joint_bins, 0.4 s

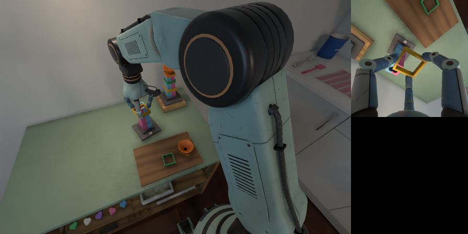R joints -18 21 86 -2 67 -87, 490 155 223, -1 0 -100, -28 96 0, 61, tips 0 -36 146, 35 18 146, -35 18 147. Torso joints 280. Base. Camera 44 181 667, 60 -25 -76, -38 -92 0

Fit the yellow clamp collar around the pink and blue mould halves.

135 155 85 128 143 125 82 128 128 128 128 128 128 128 128 128 128 128 128 128
